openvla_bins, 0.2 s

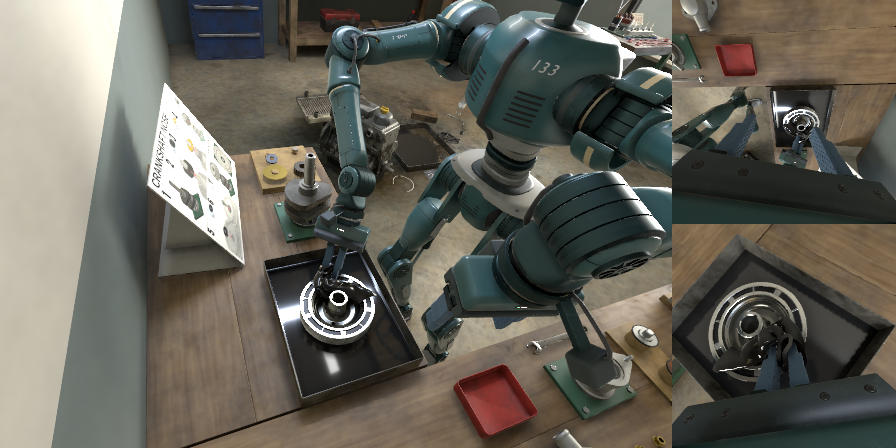R -13 108 784, -27 94 22, -93 -31 18, 12. L 160 114 430, -12 54 83, -99 -2 -13, 76. Base. Camera 699, 11 -71 -70

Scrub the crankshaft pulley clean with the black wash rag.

106 121 112 134 131 127 18 128 128 128 128 128 128 175 128 128 128
